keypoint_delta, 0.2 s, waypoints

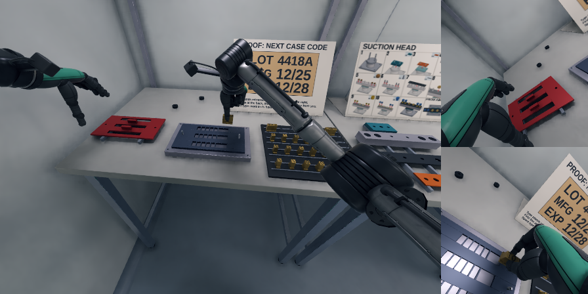R 27 286 480, 0 100 -1, 12 1 99, 1, tips 15 36 125, 16 60 125, 7 45 63, -10 43 56, -22 42 51. L -356 222 415, 3 97 24, -10 24 -97, 96, tips 15 12 123, 21 -106 124, 4 -106 125, -13 -107 122, -28 -104 102. Base. Camera 372, 1 67 74, 100 -1 0

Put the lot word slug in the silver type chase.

R485514508498500508497500499t501514496i502487495m500500500r500500500l501499500 L501500500499499498499501499 B501500500
